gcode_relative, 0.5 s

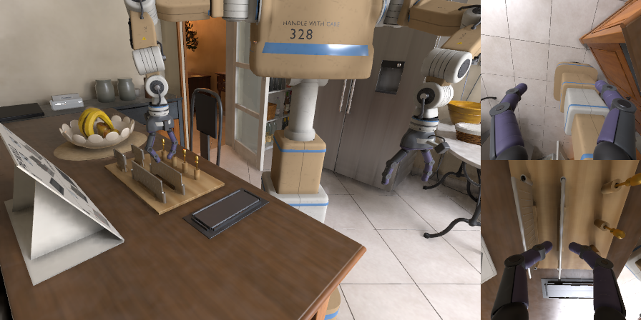R 204 -517 109, 0 0 -100, -67 75 0, 26, tips 0 -22 146, 0 21 146. L 398 203 131, 0 0 -100, 13 -99 0, 113, tips 0 65 146, 0 -65 147. Base. Camera 1036 -315 481, -91 6 -42, 6 100 3

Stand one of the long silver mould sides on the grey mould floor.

T1 G91 G1 X1.7 Y1.4 Z-34.4 A0.0 B0.0 C0.0 S6.2
T1 M100 (thumb) 0.0 11.7 0.0
T1 M100 (index) 0.0 -9.7 -0.3
T2 G91 G1 X0.0 Y0.0 Z0.0 A0.0 B0.0 C0.0 S112.5
